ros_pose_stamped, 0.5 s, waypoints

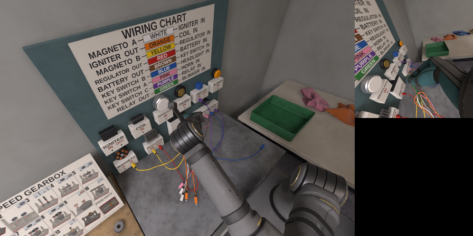R 464 138 396, 85 -5 -53, -16 -97 -17, 0, tips 14 34 105, 14 42 105, 5 38 53. Base. Camera 125 401 800, 60 -40 -69, -62 -78 -8
pose: {position: {x: 0.4645, y: 0.1382, z: 0.3960}, orientation: {x: -0.867, y: 0.114, z: -0.484, w: 0.037}}
gripper: {position: 0.0000}
thumb: {thumb_x: 0.0140, thumb_y: 0.0343, thumb_z: 0.1053}
index: {index_x: 0.0141, index_y: 0.0420, index_z: 0.1051}
middle: {middle_x: 0.0052, middle_y: 0.0380, middle_z: 0.0528}
base: {forward: 0.0000, left: 0.0000, turn_left: 0.000}

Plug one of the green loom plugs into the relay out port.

pose: {position: {x: 0.4650, y: 0.0946, z: 0.3962}, orientation: {x: -0.867, y: 0.114, z: -0.484, w: 0.037}}
thumb: {thumb_x: 0.0166, thumb_y: 0.0663, thumb_z: 0.0886}
index: {index_x: 0.0200, index_y: 0.0124, index_z: 0.0876}
middle: {middle_x: 0.0052, middle_y: 0.0380, middle_z: 0.0527}
base: {forward: -0.0001, left: -0.0009, turn_left: 0.000}
